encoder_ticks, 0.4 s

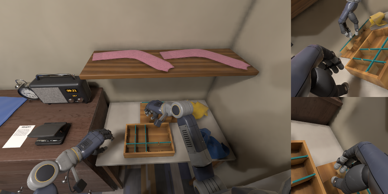R joints 10 22 -22 98 29 -73 -24, 524 -54 921, 15 14 -98, 74 64 20, 15, tips 14 32 125, 21 62 125, 4 62 125, -13 62 122, -28 64 110. L joints 9 -20 15 128 60 -72 -59, 369 152 937, 37 -29 -88, -70 54 -47, 29, tips 15 -25 124, 21 -69 125, 4 -69 125, -12 -70 122, -28 -72 109. Torso joints 609. Base. Head -3 44. Camera 114 -4 1473, 71 -4 -70, -5 -100 0
2167,2293,1793,3163,2383,1217,1776,15,14,32,125,21,62,125,4,62,125,-13,62,122,-28,64,110,2150,1816,2216,3503,2736,1232,1374,29,15,-25,124,21,-69,125,4,-69,125,-12,-70,122,-28,-72,109,609,0,0,2048,2013,2553

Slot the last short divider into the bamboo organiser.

2123,2320,1800,3129,2252,1269,1939,14,15,32,125,21,62,125,3,61,125,-13,61,122,-28,64,110,2150,1815,2216,3503,2736,1232,1374,29,15,-25,124,21,-69,125,4,-69,125,-12,-70,122,-28,-72,109,609,0,0,2048,2013,2553
